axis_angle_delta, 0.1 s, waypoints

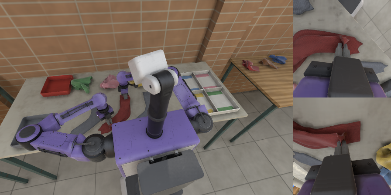R 523 66 853, 0 -1 -100, 99 -13 0, 4. L 327 210 852, -17 -8 -98, -45 89 0, 6. Base. Camera -184 112 1667, 62 -19 -76, -26 -96 3

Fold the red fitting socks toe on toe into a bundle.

right position: 0.6 0.7 -1.5; rotation: 0.83 -0.42 0.36 0.7; gripper: 0.1
left position: 0.3 0.9 -1.5; rotation: 0.40 -0.92 0.00 2.0; gripper: 0.7
base: 0.0 0.0 0.0
